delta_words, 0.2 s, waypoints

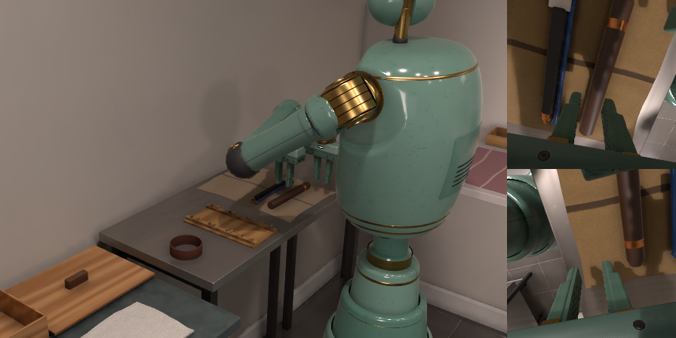R 234 805 1819, 0 100 -1, -80 1 60, 26. L 115 803 1782, 0 100 1, 79 0 -61, 26. Base. Camera 1728, 1 40 92, 100 -3 0

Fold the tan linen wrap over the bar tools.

R right 0 L right 18 down 3 near 47 tipnear 1 B500500500
